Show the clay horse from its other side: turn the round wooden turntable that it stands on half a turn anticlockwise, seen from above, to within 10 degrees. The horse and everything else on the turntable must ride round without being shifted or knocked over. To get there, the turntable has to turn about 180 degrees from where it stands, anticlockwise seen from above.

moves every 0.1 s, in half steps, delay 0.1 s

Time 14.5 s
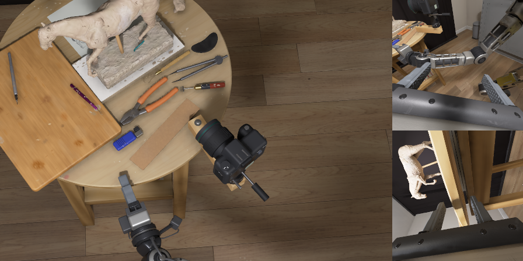C568 R467861369461499592499600501054e556879296 L502838266550543575569532435110e471866174

hold
R500500500
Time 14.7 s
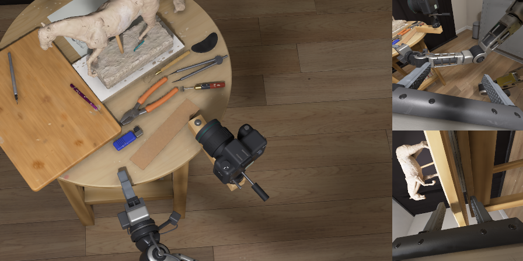C568 R467861371461500592499600500054e555878298 L502838266550543575569532435110e471866174

hold
R500500500500500500460
R500500500500500500460
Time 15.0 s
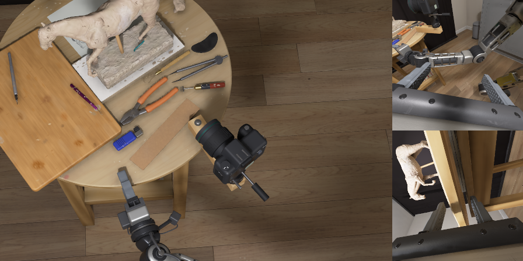C568 R467861371461500592499600500054e555878298 L502838266550543575569532435110e471866174

R500500500500500500460
R500502500500500500480
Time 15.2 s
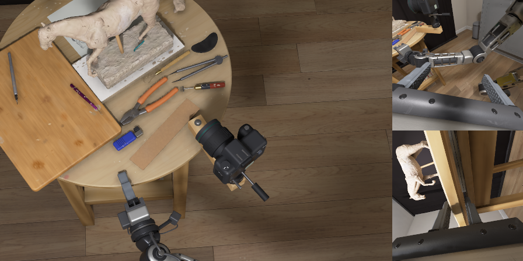C568 R467861371461500592499600500019e555878298 L502838266550543575569532435110e471866174

R502502501
R512502502500496500500
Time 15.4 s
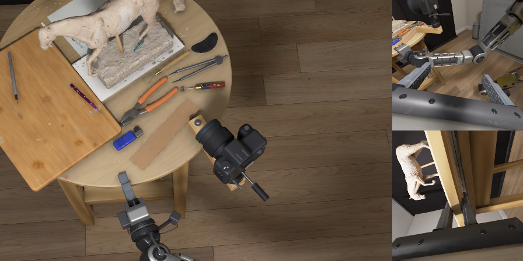C568 R467861371461500592500600500020e555878298 L502838266550543575569532435110e471866174

R525502505500492500500
R536502509500490500500
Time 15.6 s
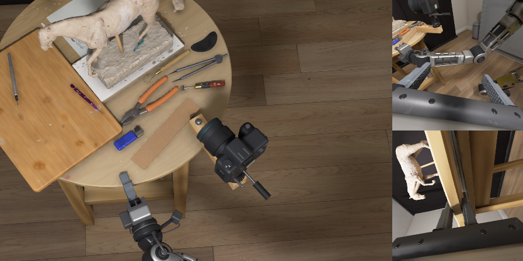C568 R469861371457500590500600500020e558880298 L502838266550543575569532435110e471866174

R544502511500490500500
R555502517500488500500
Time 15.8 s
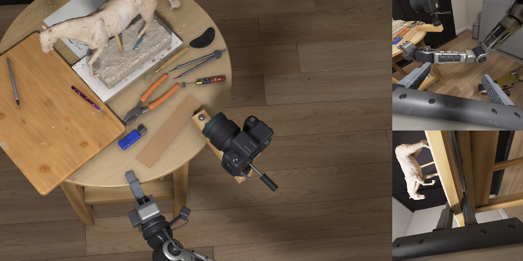C568 R472861372453500588500600500020e561882298 L502838266550543575569532435110e471866174

R565502523500486500500
R576502531500482500500
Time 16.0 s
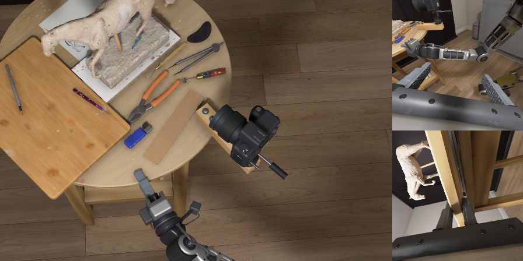C568 R480861374446500584500600500020e571887301 L502838266550543575569532435110e471866174

R581502539500480500500
R582502546500480500500
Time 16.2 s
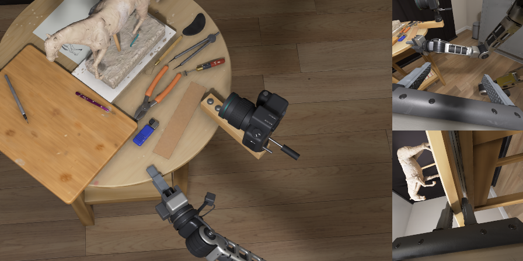C568 R486861376440500580500600500019e577889304 L502838266550543575569532435110e471866174

R579502551500480500500
R578502557500480500500
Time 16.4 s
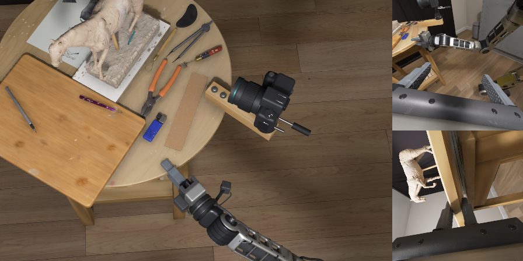C568 R494861380432500573500600500019e589889311 L502838266550543575569532435110e471866174

R575502563500478500500
R569502569500478500500
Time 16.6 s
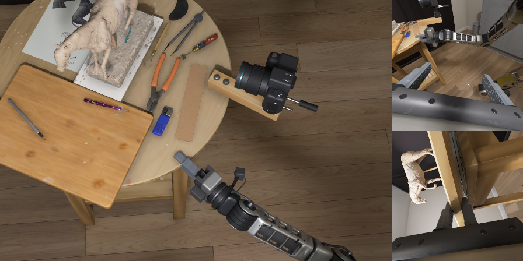C568 R502861386425500566500600500020e602885319 L502838265550543575569532435110e471866174

R563502572500478500500
R556502575500480500500
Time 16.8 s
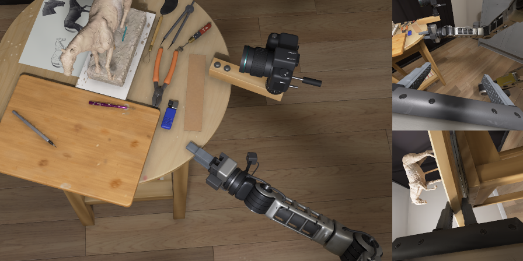C568 R509861392419500558500600500020e615877327 L502838265550543575569532435110e471866174

R549502576500482500500
R542502572500484500500
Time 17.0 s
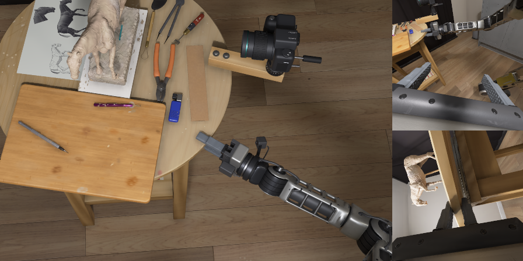C568 R516861401412500548500600500019e626860337 L502838265550543575569532435110e471866174

R533502567500486500500
R527502559500490500500
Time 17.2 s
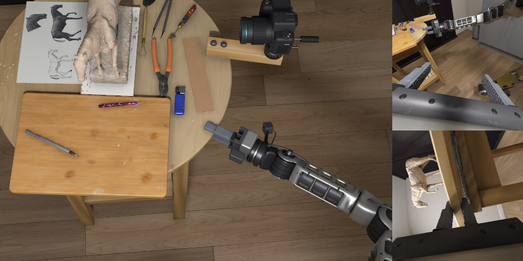C568 R520861407409500542500600500020e627851341 L502838265550543575569532435110e471866174

R520500550500494500500
R512500539500496500500
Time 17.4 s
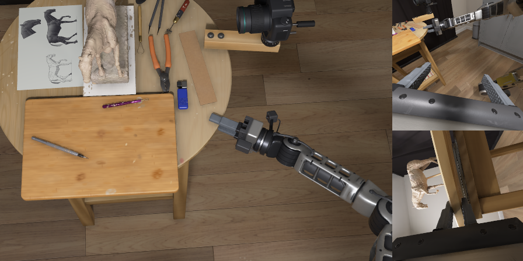C568 R522861411408500539500600500020e626849342 L502838266550543575569532435110e471866174

R507500529500498500500
R502500517500500500500
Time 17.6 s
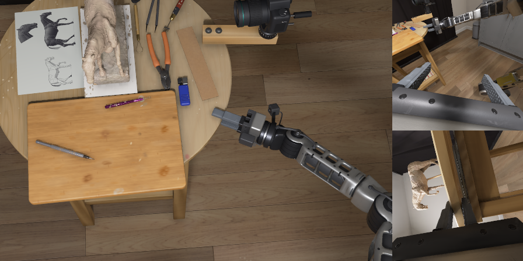C568 R523861415406500535500600500020e623846344 L502838266550543575569532435110e471866174

hold
hold
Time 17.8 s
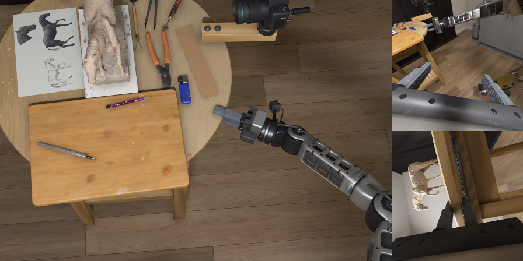C568 R524861415406500535500600500020e623846344 L502838266550543575569532435110e471866174

R500500500500500500500
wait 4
R500500500500500500540
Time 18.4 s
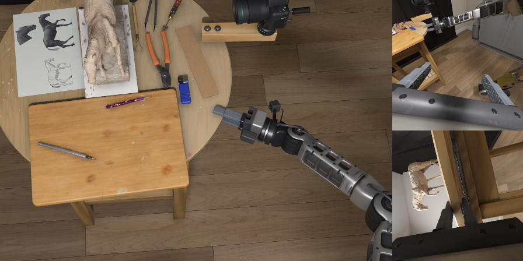C568 R524861415406500535500600500020e623846344 L502838266550543575569532435110e471866174

R500500500500500500540
R500500500500500500540
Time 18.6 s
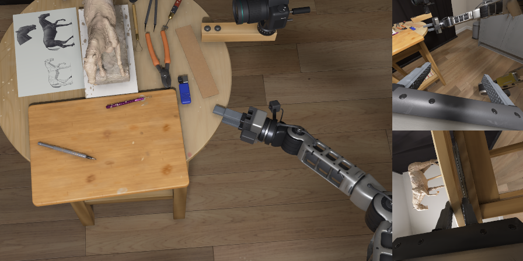C568 R524861415406500535500600500037e623846344 L502838266550543575569532435110e471866174

R500500500500500500518
hold
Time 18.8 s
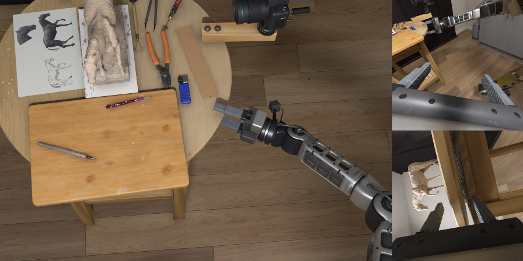C568 R524861415406500535500600500071e623846344 L502838266550543575569532435110e471866174

hold
hold
R500500500500502500500e502510497
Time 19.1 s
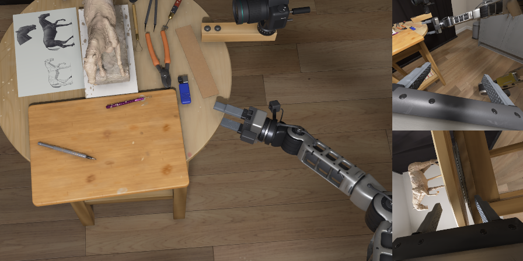C568 R524861415406500535500600500071e623846344 L502838266550543575569532435110e471866174

R499500502500504500500e501516494
Re498518495
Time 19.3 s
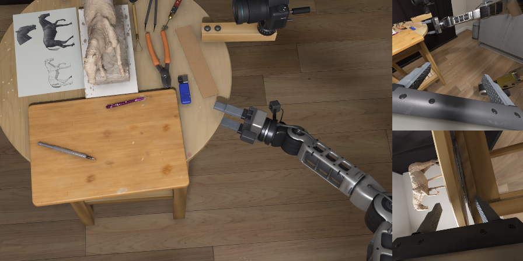C568 R524861415407500536500600500071e623848344 L502838266550543575569532435110e471866174

R500500500
R506502494e507514492
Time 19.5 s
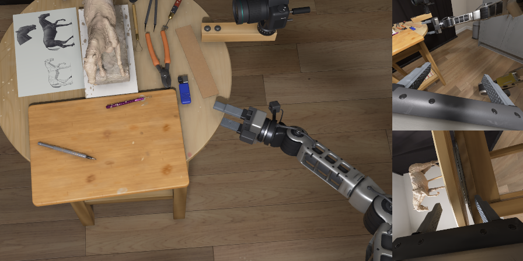C568 R524861416407500537500600500071e623849343 L502838266550543575569532435110e471866174

R518500480e526512487
R524502461500504500500
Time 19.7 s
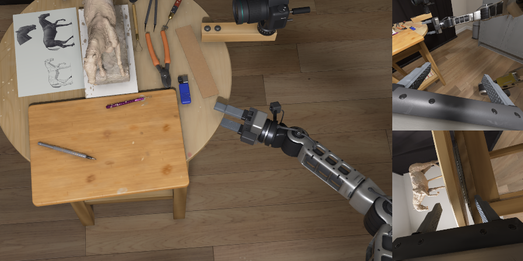C568 R524861414407500537500600500071e624850343 L502838266550543575569532435110e471866174

R515500437500510500500
R495498419500516500500
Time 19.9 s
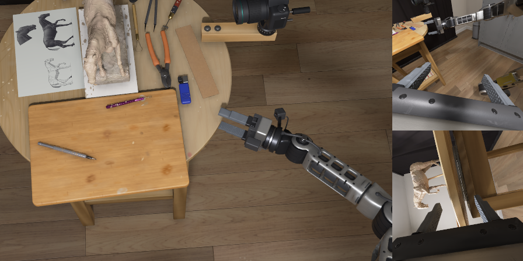C568 R527862409408500539500600500071e629851340 L502838266550543575569532435110e471866174

R477496411500524500500
R466494414500532500500
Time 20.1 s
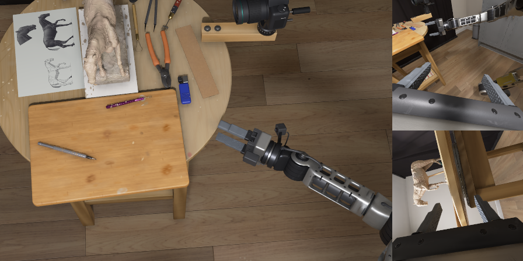C568 R525861397412500547500600500071e635859334 L502838266550543575569532435110e471866174

R462490424500536500500
R462488433502538501500
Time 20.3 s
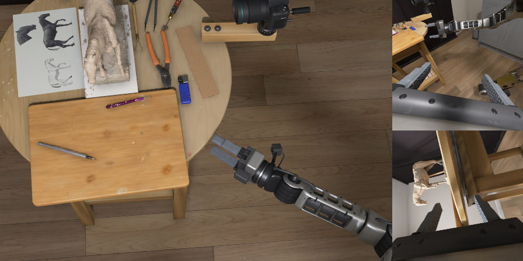C568 R521860389419501559501600500071e630871327 L502838266550543575569532435110e471866174

R460488441502538501500
R455488445499538502500
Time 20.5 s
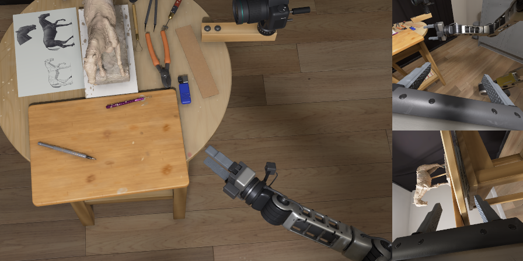C568 R518859384426500567500600500071e626876324 L502838266550543575569532435110e471866174

R451490448499538502500
R451492449500538500500e375544437
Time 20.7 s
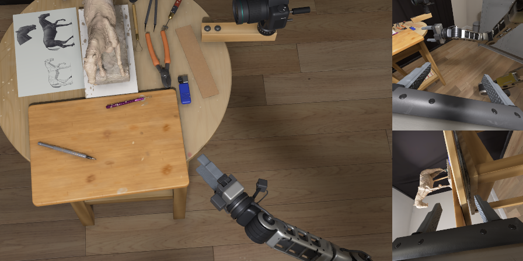C568 R513858378436500577500600500071e614886317 L502838266550543575569532435110e471866174

R447494452500538500500
R439496454500538500500
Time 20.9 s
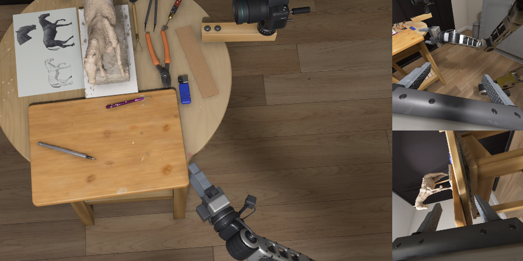C568 R507857373448500585500600500071e601891310 L502838266550543575569532435110e471866174

R428500457500538500500
R421502465500536500500
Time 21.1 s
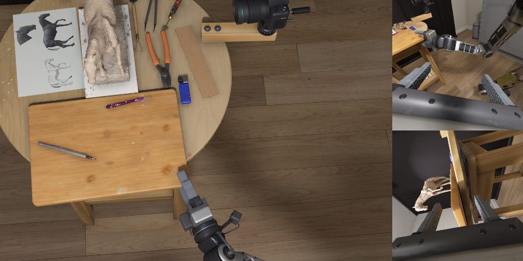C568 R498857367464500593500600500071e580891300 L502838266550543575569532435110e471866174

R414508482500530500500
R416510503500524500500
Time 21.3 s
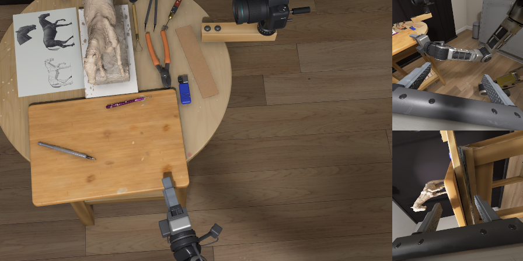C568 R489858365475500597500600500071e567887296 L502838266550543575569532435110e471866174

R431508525500514500500
R450506536500506500500
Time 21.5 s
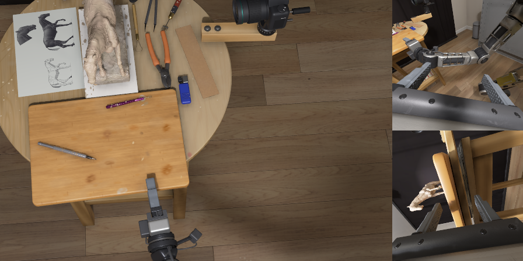C568 R482858366481500598500600500071e562884296 L502838266550543575569532435110e471866174

R469506540500502500500
R481506533
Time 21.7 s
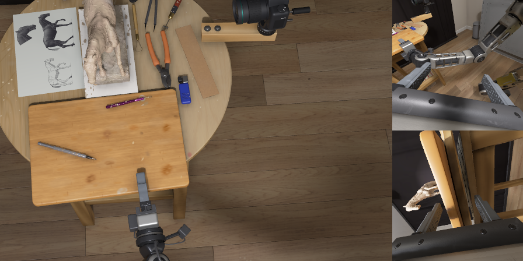C568 R478859370482499598500600500071e556879298 L502838266550543575569532435110e471866174

R494504519
hold
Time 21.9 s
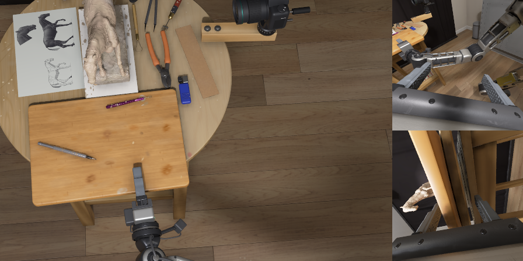C568 R476859373483500598500600500071e554876300 L502838266550543575569532435110e471866174

hold
R500500500500500500463
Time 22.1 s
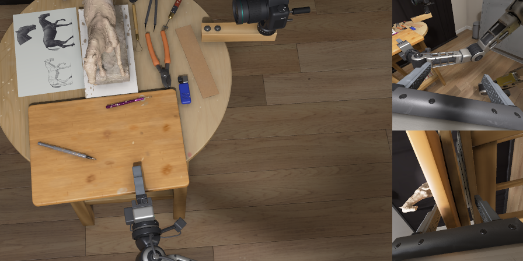C568 R476859373482500598500600500071e554876301 L502838266550543575569532435110e471866174

hold
R500500500
